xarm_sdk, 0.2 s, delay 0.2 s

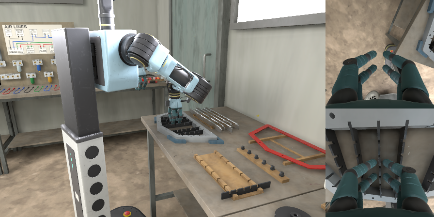R 405 -21 25, 0 -2 -100, -37 -93 1, 12, tips 19 -14 131, 19 14 132, -19 14 131, -19 -14 131. L 403 322 163, 0 0 -100, 0 -100 0, 13, tips 19 14 131, 19 -14 131, -19 -14 131, -19 14 131. Base. Camera -394 -935 467, 59 75 -29, 78 -62 -2
right.set_servo_cartesian([404.8, -21.4, 24.7, 179.1, -0.3, -21.4])
right.set_gripper_position(90)
right.move_thumb(18.8, -14.0, 130.6)
right.move_index(18.6, 14.0, 131.5)
right.move_middle(-18.6, 14.4, 131.0)
right.move_ring(-18.6, -13.7, 131.0)
left.set_servo_cartesian([402.6, 322.0, 163.2, 179.8, 0.0, 0.1])
left.set_gripper_position(95)
left.move_thumb(18.5, 14.3, 131.1)
left.move_index(18.6, -14.4, 131.0)
left.move_middle(-18.6, -14.3, 131.1)
left.move_ring(-18.6, 14.3, 130.7)
base.move(0.0, 0.0, 0.0)

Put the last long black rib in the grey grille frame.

right.set_servo_cartesian([404.0, -23.1, 51.1, 179.1, -0.3, -21.9])
right.set_gripper_position(106)
right.move_thumb(18.8, -14.9, 130.6)
right.move_index(18.6, 15.0, 130.5)
right.move_middle(-18.6, 15.9, 131.1)
right.move_ring(-18.6, -15.4, 131.0)
left.set_servo_cartesian([402.4, 322.0, 163.4, 179.9, 0.0, 0.2])
left.set_gripper_position(94)
left.move_thumb(18.5, 14.0, 131.2)
left.move_index(18.6, -14.2, 131.0)
left.move_middle(-18.6, -13.7, 131.0)
left.move_ring(-18.6, 14.4, 130.7)
